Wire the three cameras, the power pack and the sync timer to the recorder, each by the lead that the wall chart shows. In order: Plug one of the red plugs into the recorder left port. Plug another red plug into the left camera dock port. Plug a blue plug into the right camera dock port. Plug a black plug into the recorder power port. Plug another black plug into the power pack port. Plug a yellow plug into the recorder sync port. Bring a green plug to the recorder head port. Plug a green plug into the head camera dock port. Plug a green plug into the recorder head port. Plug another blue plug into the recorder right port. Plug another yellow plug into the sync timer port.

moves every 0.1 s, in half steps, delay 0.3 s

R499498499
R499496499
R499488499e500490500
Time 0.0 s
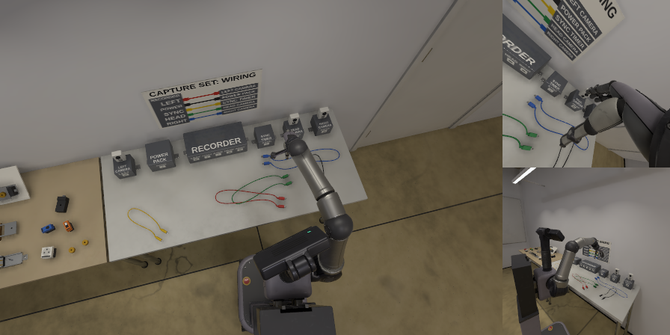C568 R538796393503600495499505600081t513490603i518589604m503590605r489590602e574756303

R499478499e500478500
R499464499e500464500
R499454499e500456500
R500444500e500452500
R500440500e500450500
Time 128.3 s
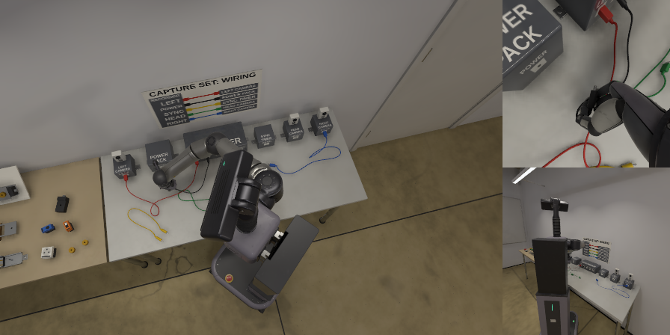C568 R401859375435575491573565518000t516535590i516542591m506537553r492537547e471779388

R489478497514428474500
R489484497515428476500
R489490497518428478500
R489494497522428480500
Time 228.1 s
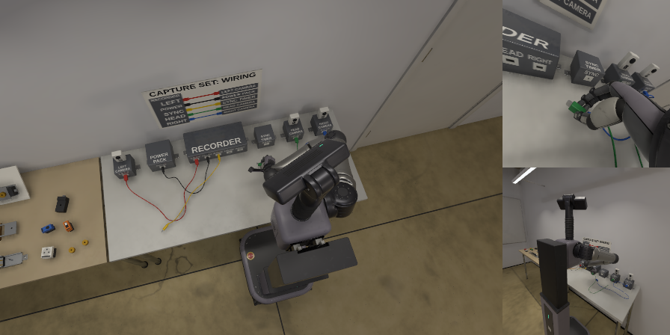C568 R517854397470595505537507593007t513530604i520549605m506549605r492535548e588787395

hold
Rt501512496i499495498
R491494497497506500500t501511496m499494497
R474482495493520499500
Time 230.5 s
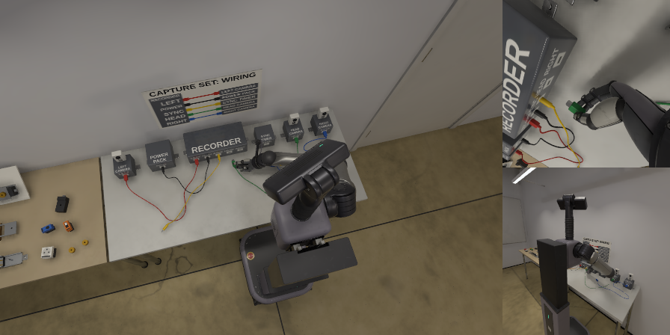C568 R489862404400507504507600498008t513529604i520550605m505549605r492536547e594815377

hold
Rt500512496
Rt500511496
R497502506t501518493i499491497m500490495
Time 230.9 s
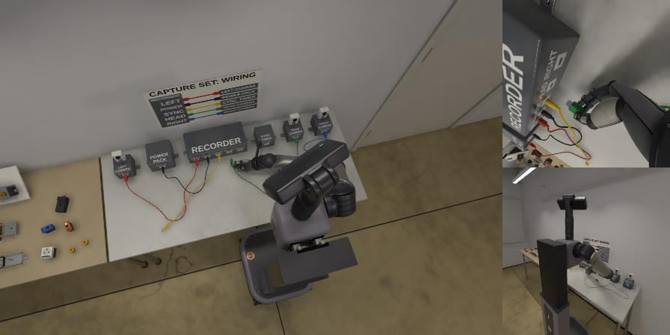C568 R488863405400501505501600498007t513529604i520549605m505549605r492536547e594816376

R495508520506502500500t503528486i498486494m499485492
R492512534508502500500t504531484i497485494m499484491
R490514543510502501500m497483491
R490512543
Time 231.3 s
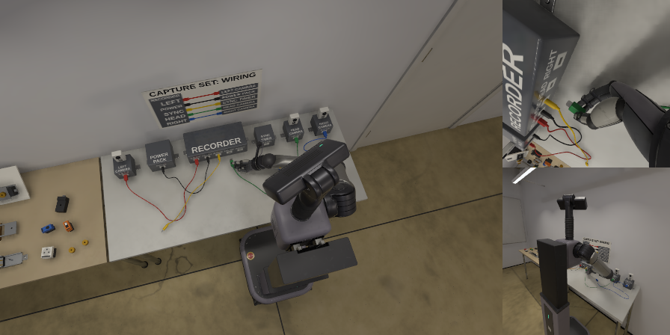C568 R488863405400501505501600498007t512529604i520549605m506549605r492536547e593815377

R491508533i499485493e478496506
R493504519503500500500i499484493e486498503
Re493500499
R499498501501500499500i497486494m498483490
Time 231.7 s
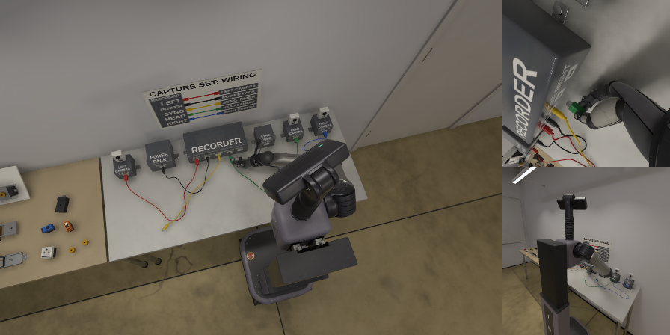C568 R486866412400500506500600503006t513530604i518549605m506548605r492536547e589814379

hold
hold
hold
R499500501499502501500
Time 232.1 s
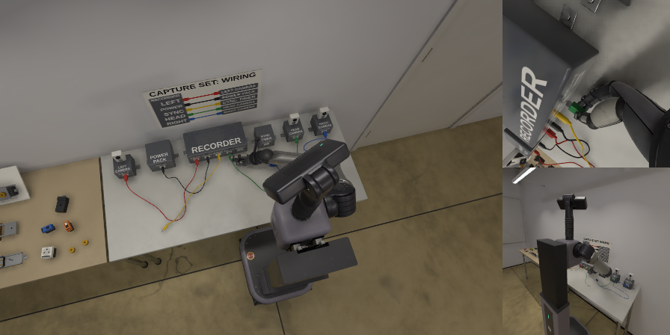C568 R486866414400501506501600504006t513530604i519549605m505548605r492536547e588814379

R497502503497504503500
R499502504
R497502506
R499500507
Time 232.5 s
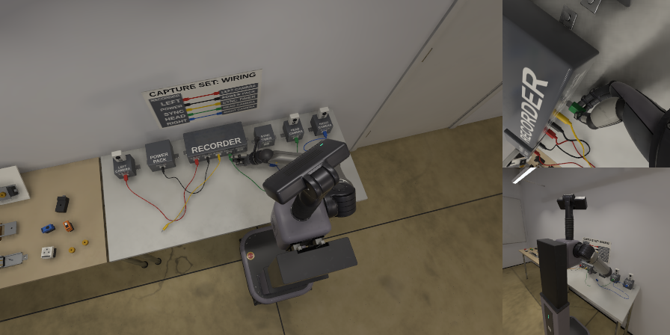C568 R486866414400500507500600503006t513530604i519549605m505548605r492536547e588814379

R499500507
R497500509
R496500510
hold
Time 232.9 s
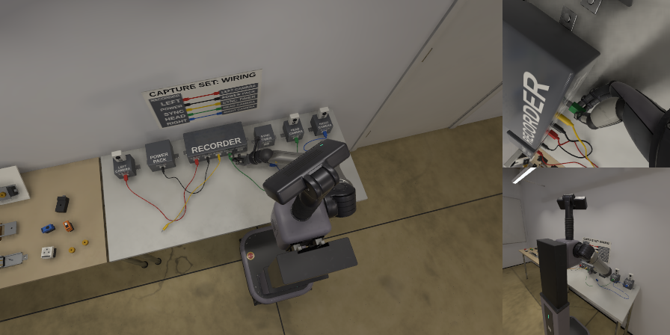C568 R486866415400500508500600502006t512530604i519549605m505548605r492536547e587814379

hold
hold
R497498509
R497498511
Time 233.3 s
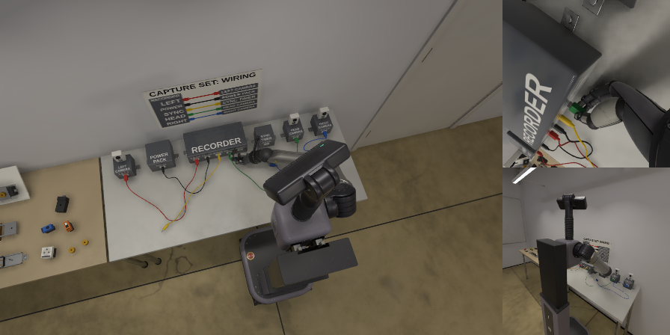C568 R485866416400500508500600502006t512530604i519549605m505548605r492536547e586814379

R498496517
R495494523
R495494523
R493494521
hold
R495494514
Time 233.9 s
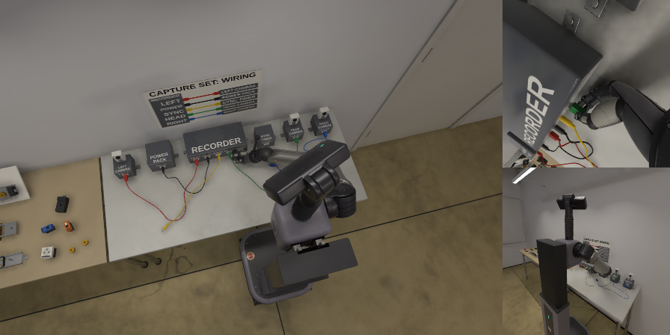C568 R486866417400500507500600502006t511530604i519549605m504548605r492536547e585813380

hold
hold
R499496504
R500498494
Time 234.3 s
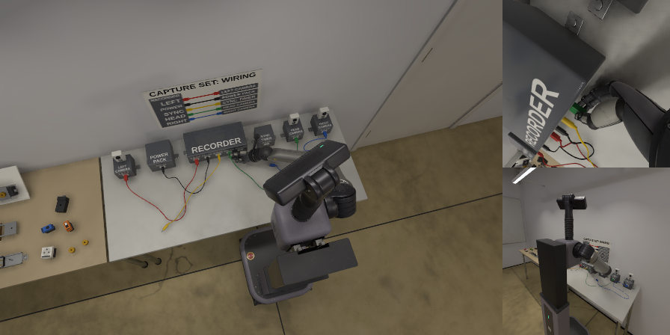C568 R485866418400500507500600502006t511530604i519549605m504548605r492536547e585813380

R501500490
R501500487
R501500487
hold
hold
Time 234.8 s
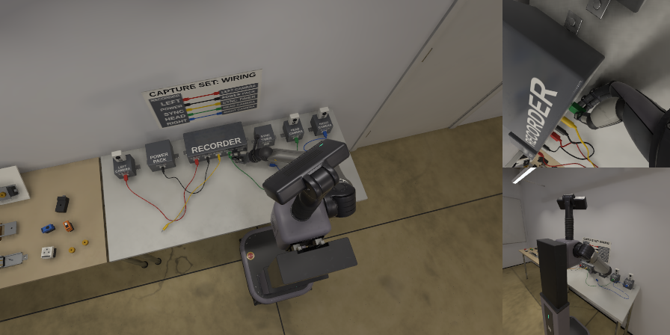C568 R485866417400500508500600502006t513530604i519549605m505548605r492536547e586813380

hold
Rt501516494i499492497m500491496
Rt499500500i500499500m500499500
Rt500499500i500501500m500501500
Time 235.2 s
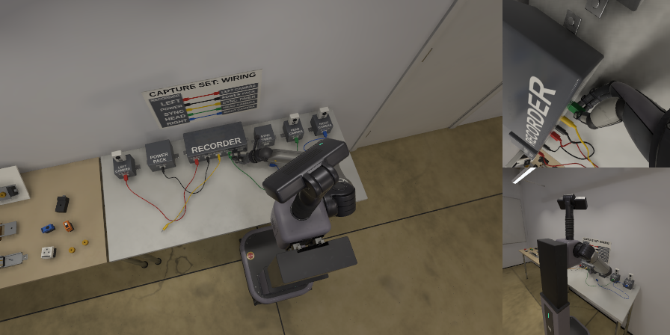C568 R485866417400499508500600503006t514530604i519549605m505548605r492536547e586813380

Rt499498500i500503500m499503500
Rt499497499i500504499m499504499
R501502496t499494500i500506500m500507500r500499502
Rm500509500r500499504
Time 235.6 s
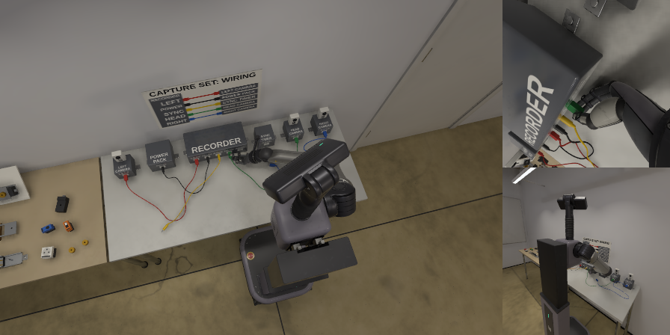C568 R485866416400499508500600503010t514527605i520551606m505549605r492536547e587813380

Ri500502500m501510500r500499504
Rt500499500m501510501r500499505
Rm501510501r500499504
R508506500m501511501r500499503
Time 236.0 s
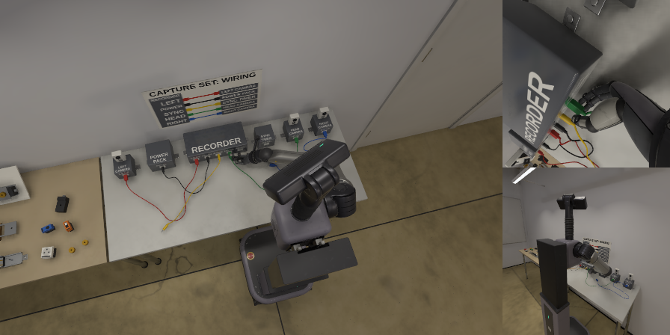C568 R485865416400499508499600503019t513522604i520556605m505552604r492535551e587813380

R521504501m500511501
R537502496499500499500m500511502r500500501
R551498490498500496500m500511502
R552482472497500489500
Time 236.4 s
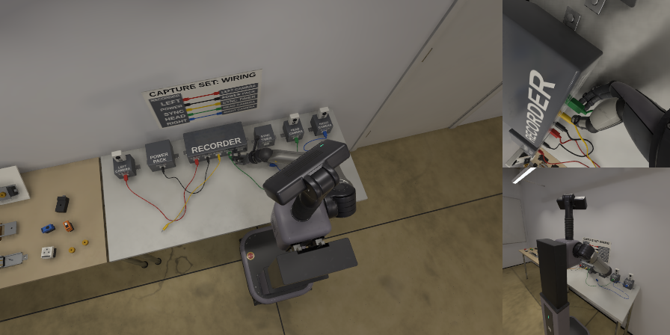C568 R486865416400499508499600503021t513522604i520556605m505555604r492534555e587813380

R544456451497500477500e561496489
R534434436496502469500m500502500
R531426430498502465500m500494499
R527436437498504468500m500492499
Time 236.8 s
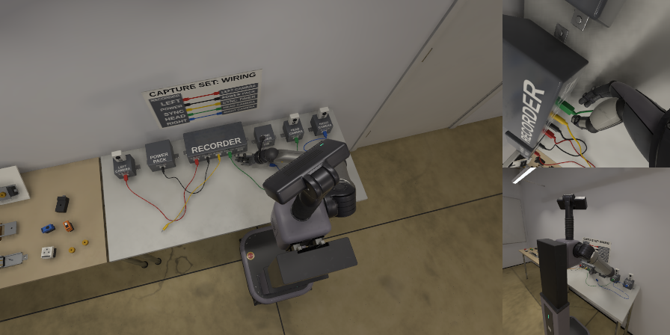C568 R494862412400506508506600501026t513522604i520556605m505565606r492534555e597812379

R520450450498502476500
R511468466498502484500m500497500
R504484482498500490500
hold
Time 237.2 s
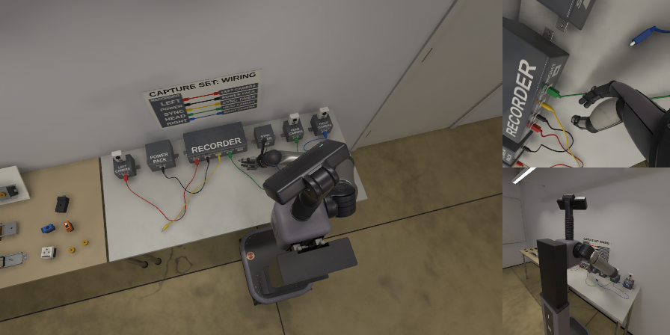C568 R499851401404525510525597499023t513522604i520556605m505558605r492534555e602809380

hold
hold
R514500500503488489500
R528500502504476476500
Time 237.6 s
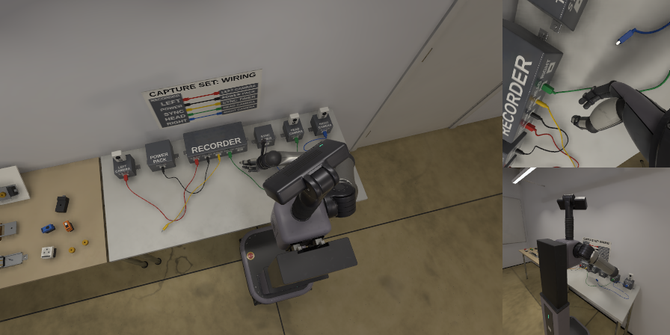C568 R500849399405529509529596499022t513522604i520556605m505557605r492534555e601808381

R543500505508462460500e496462527
R545500507512454450500e487458531
R547498509516450446500e480458533
R547498509521450446500
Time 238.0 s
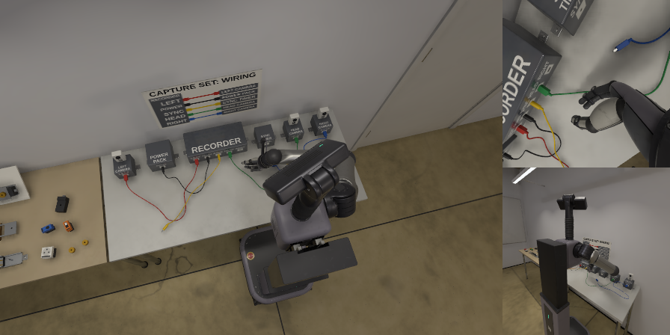C568 R503849399408540499540592505022t513522604i520556605m505557605r492534555e602804383

R547498509527450446500
R547502509531450450500
R544504512537448452500
R544506512541448457500
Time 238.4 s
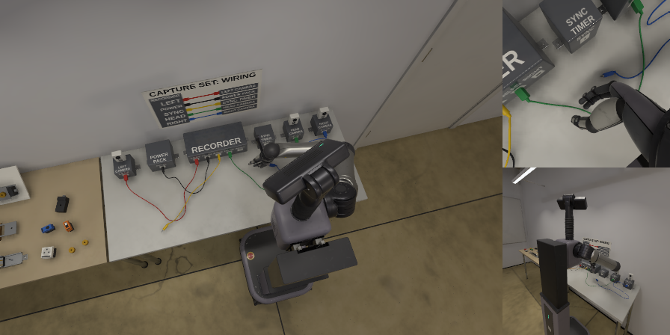C568 R510849401429568481562572531022t513522604i520556605m505557605r492534555e598797389

R544508512544448462500
R547510509547448468500e510484504
R551514510549448475500e525488497
R555518511549446481500e542490491
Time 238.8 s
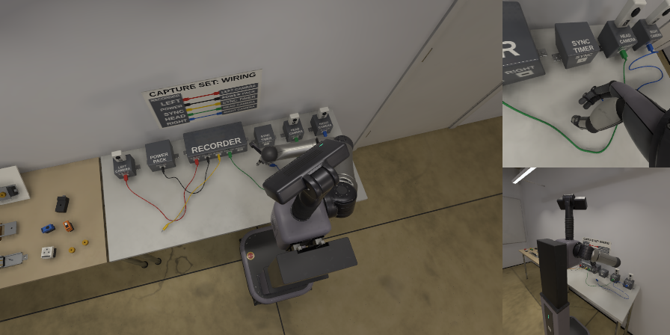C568 R517850402457588482562543566022t513522604i520556605m505557605r492534555e596791392

R557526513542442491500
R555536511531442499500
R548540507518452504500
R537538505509466505500
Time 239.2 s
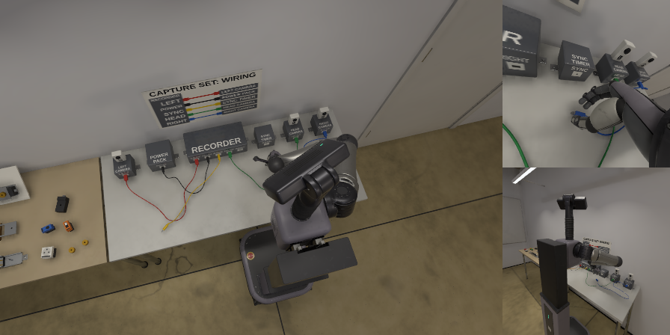C568 R527854403472596498539513591022t513522604i520556605m505557605r492534555e603789391

R520526502503480503500
hold
hold
hold
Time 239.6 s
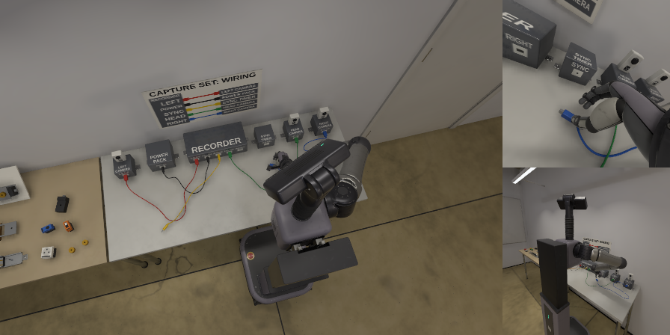C568 R534861403470595499515506599022t513522604i520556605m505557605r492534555e612787387

R492514500498506493500
R486530500498508487500
R484540499498508487500
R490540499
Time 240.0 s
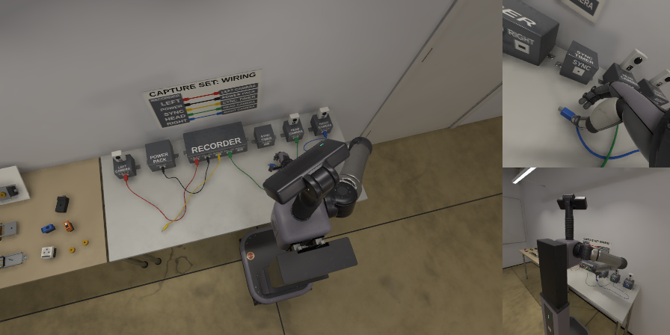C568 R534862403470595498515506599022t513522604i520556605m505557605r492534555e612787387

R497532497498502496500
R501524496
hold
hold
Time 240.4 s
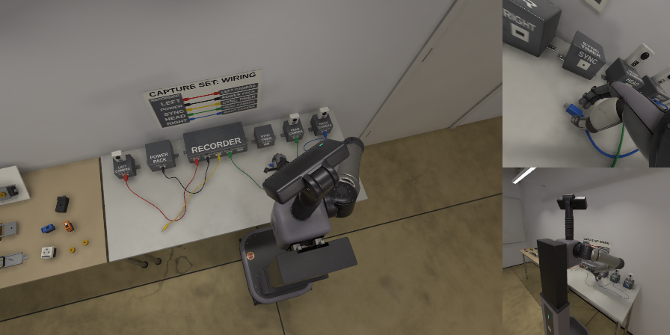C568 R532869403476597499519506598022t513522604i520556605m505557605r492534555e606791389

hold
R497500500
R496502502
R494500503
R496500502
hold
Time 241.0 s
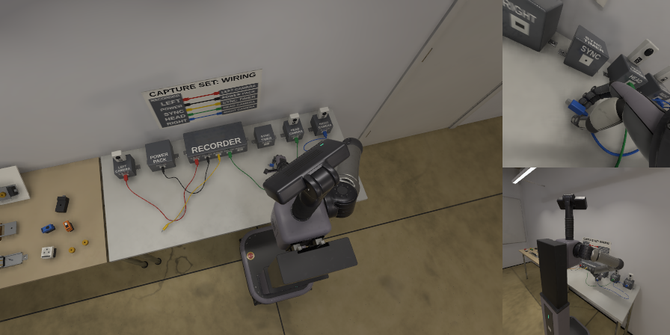C568 R533870403476597498519506598022t513522604i520556605m505557605r492534555e605792389

hold
Rt500504500i500497500m500497501
Ri500496500m500496500
Rt500504500i500496500m500496500
Rt499504500i500496500m500495500
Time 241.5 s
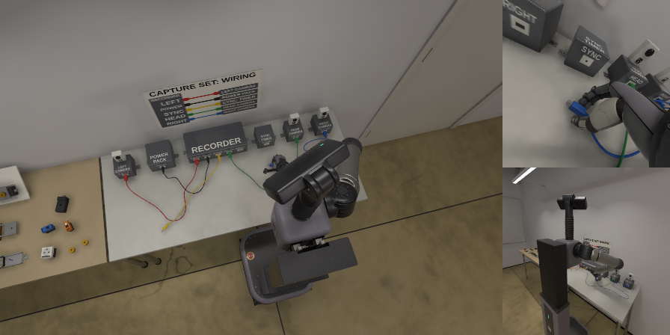C568 R532870404476597498519506598021t513522604i520556605m505556605r492534555e605792389

Rt499504500i500496500
Rt500502500i500499500m500499500
Rt501514495i499494498m499494497r500500499
Rt503524489i498489495m499489494r500500497
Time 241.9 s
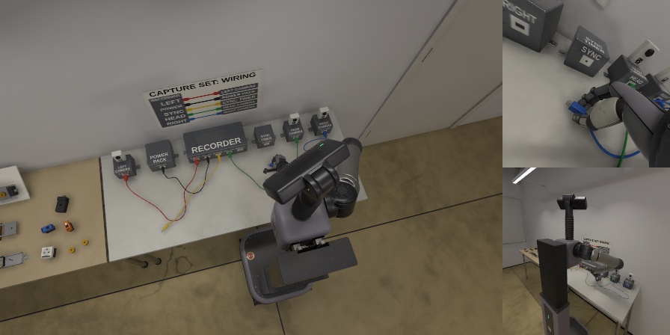C568 R532870404476597498519506598011t513527604i520551605m505551605r492534555e605792389

Rt503522490i498490496
R497492500t501514495i499493497m500493497r500500498e506502497
R497480500i499492497r500500498
R499452501r500500498
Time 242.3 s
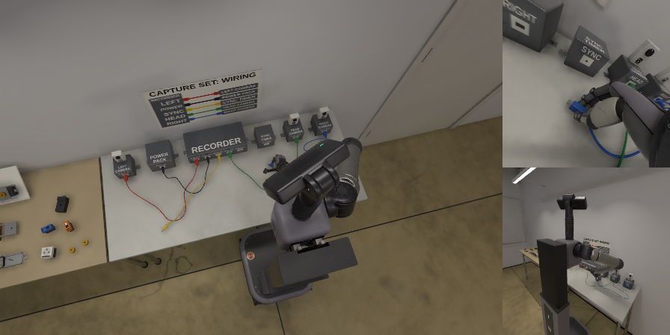C568 R532870404476597498519506598006t513530604i520550605m505550604r492534553e605792389

R499428501t501513495i499493498r500500498
R499420501t501512495i499494498r500500498
R500430500m499494497r500500498
R500456500t501512496r500501498
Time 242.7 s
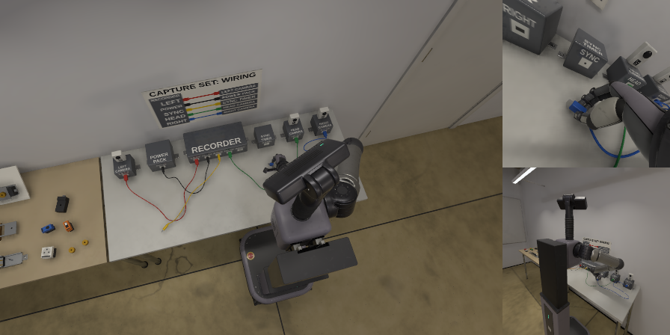C568 R532866404476597498519506598007t513530604i520549605m506550605r492534551e607789389

R499478499t501513495m499493497
Rt501515495i499493497m500493497r500501499
Ri499492497m500492497r500501499
Rt502516494
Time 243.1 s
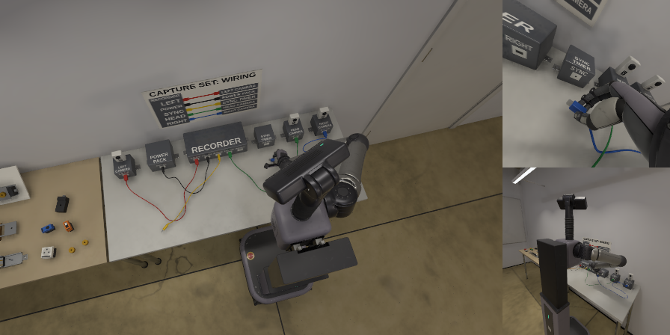C568 R532855404476597498519506598007t513530604i520549605m505550604r492534548e609784390

Rr500501499
R490494496499508499500t501515495
R477486489496520496500e468514511
R461478482486534497500t501514495i498493498m500493497
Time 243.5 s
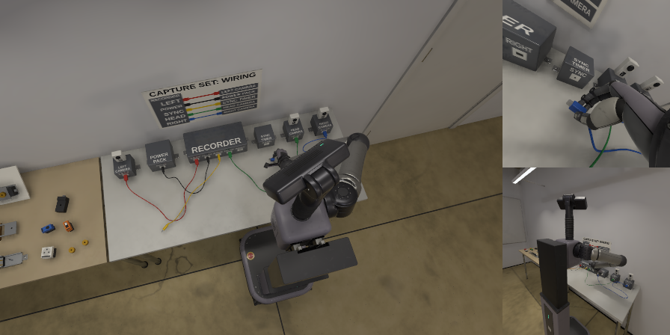C568 R532854404476597498519506598007t513530604i520549605m505549605r492536547e609784390

R450478483469542501500t501513495i498494498
R446484484455546507500
R447492488449548512500t501512496m499494497
R450498491448546520500t501513496m499493497
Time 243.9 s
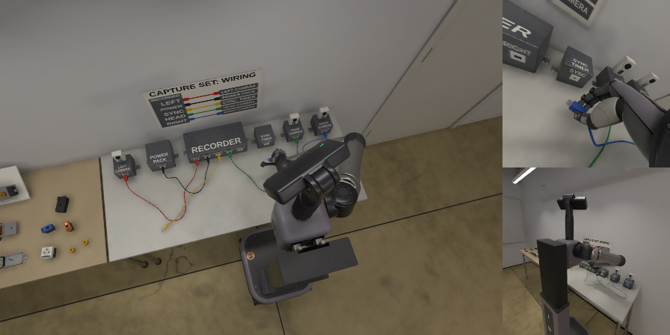C568 R528852403477597496532511594007t512530604i520549605m506549605r492536547e602786392

R455500495448546525500t502515494i499492497m499492496
R458504498451544531500t502517493m499491496e500528489
R459508502453546535500
R462514502457544539500
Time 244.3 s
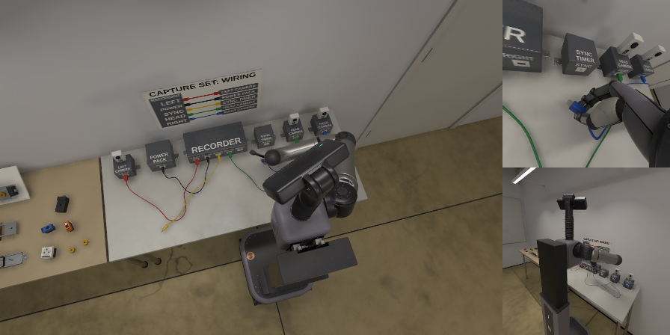C568 R519851402465591475554541574007t512529604i519549605m505549605r492536547e596788393

R463516501460546542500t502518493i499491497
R463516501464544546500
R462518499469546547500
R463522501471544550500t502517494
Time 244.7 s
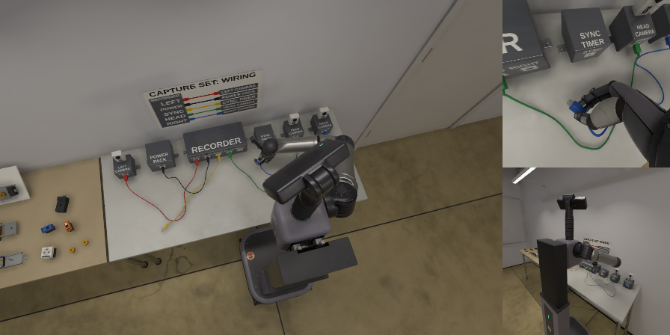C568 R513852404440571465558570542007t513530604i519549605m504549605r492536547e598794390

R462524502476544551500t501516494i499492497e525552460
R463530506480544553500m500492496
R463534506483542553500t501515494
R466536509487536548500t501514495i498493498m500493497
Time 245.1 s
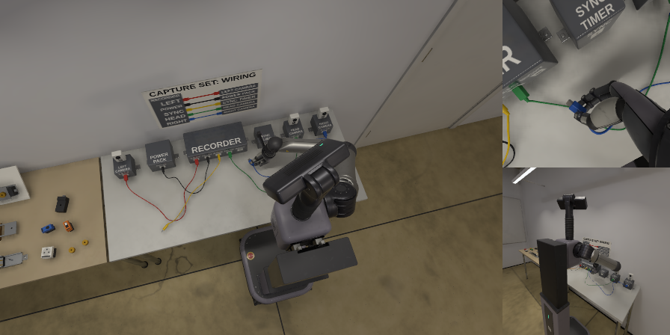C568 R507856405414543473542590511007t513530604i520549605m504549605r492536547e602801385

R472532512494524541500
R482524513498514528500
Rt501511496i499494497m500494497
Rt500508498i500496498m501496498
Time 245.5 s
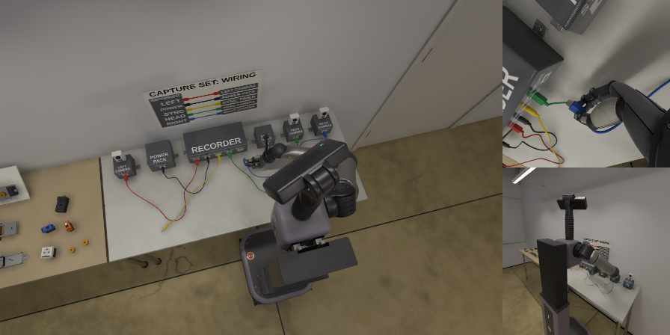C568 R502862407401513493513599494007t512530604i520549605m505549605r492536547e603810378

hold
Rt501510497i499495499m500495498
Rt501511496
R499500499t501512496i499494498m499494497
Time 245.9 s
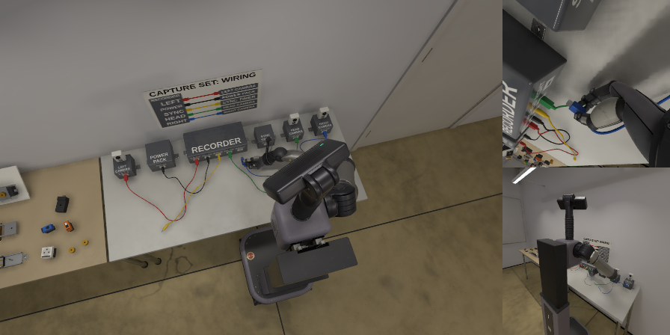C568 R501864408400503497503600493008t512529604i520549605m505549605r492536547e603812377

Rt501511497
hold
R500500497
Ri499495498m500495498
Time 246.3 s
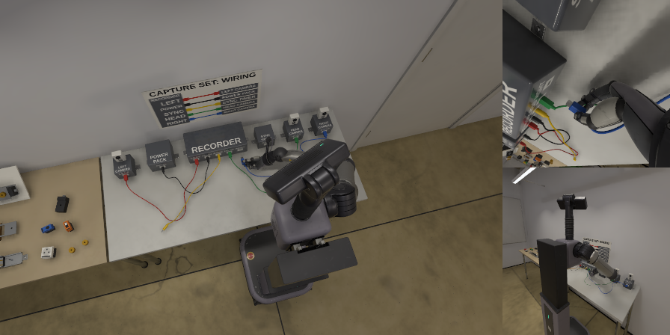C568 R501864408400503496504600493007t512529604i520549605m505549605r492536547e603812377

Rt501510497i499496499
R499500499
hold
R497500503501502501500t501511496i499494498
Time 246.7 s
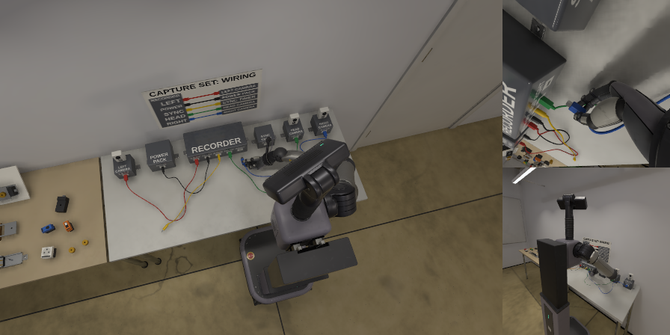C568 R501864408400503496504600493008t512529604i520549605m505549604r492536547e603812376

R495504517504508501500t502519492i499491496m499491496r500500501
R491510533509514503500t503522490i498489495m499489495
R488510544510516501500
R488510547508514500500r500500499
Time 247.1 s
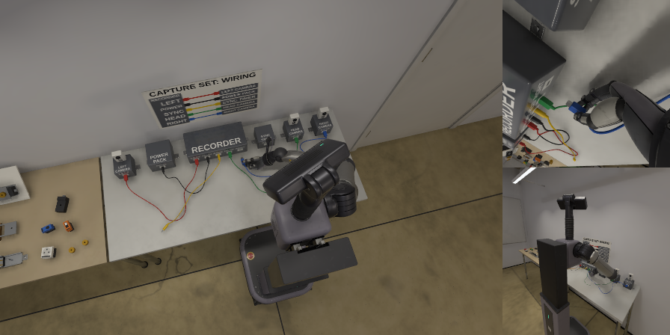C568 R501865408400503497503600493007t512529604i519549605m505549605r492536547e602812376

R491504538506510500500m500489495
R495502526
R497500511t503523490i499488495
Rt502521491i499489496
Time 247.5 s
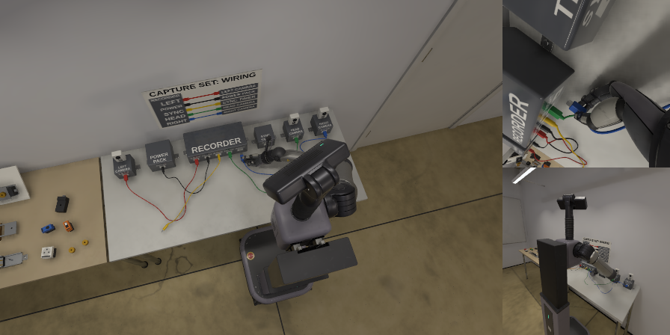C568 R500866416400502506502600498006t512530604i519549605m505549605r492536547e599813377

hold
hold
R499500499499498504500
R499500499497496506500
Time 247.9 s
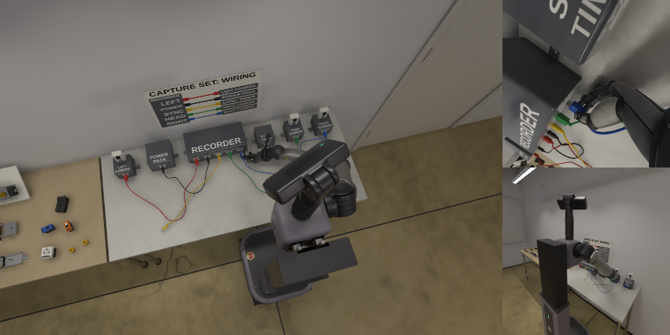C568 R499866418400502507502600499006t512530604i520549605m505549605r492536547e598813377

R497500500497496506500
R497500500t503525489i498487495m499488494
R497498503t502523490i498488495
R497498506
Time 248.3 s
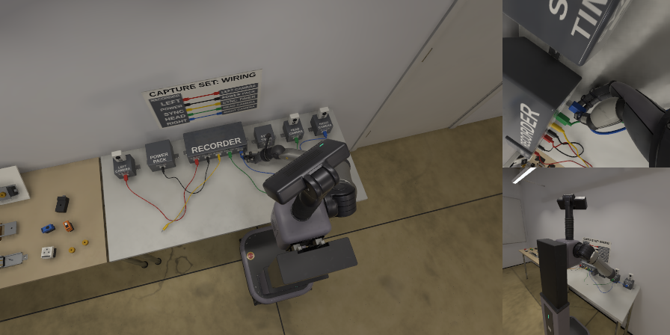C568 R499866418400500506500600498006t512530604i520549605m505549605r492536547e598813377

R496496507t503526488i497487494m499487493
R494496506t502522491i497489496m500489495
R494496506t503523490i497489495m500488494
Rt504526488i497487494m500487493
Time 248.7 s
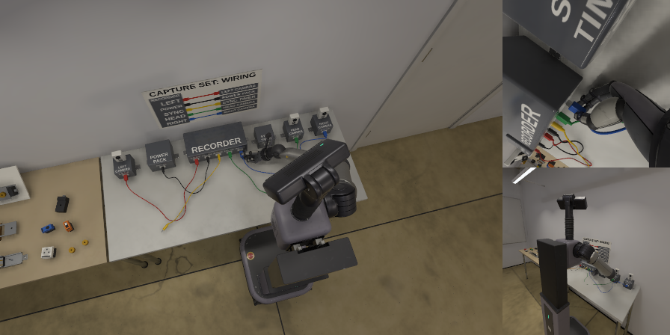C568 R499866419400499505499600497006t512530604i520548605m505549605r492536547e597813377

R497496506t505529486i498485493m499485492
Rt505530484
Ri497485493m500485491
R497496503501502501500
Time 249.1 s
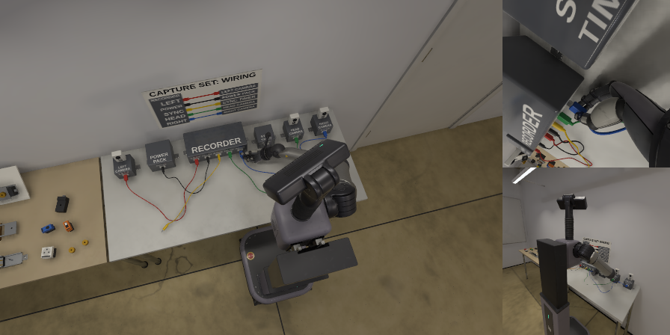C568 R499866419400499505499600497006t511530604i519548605m504549605r492536547e597813378

R499496499
R500496494
R498498493
R498500490
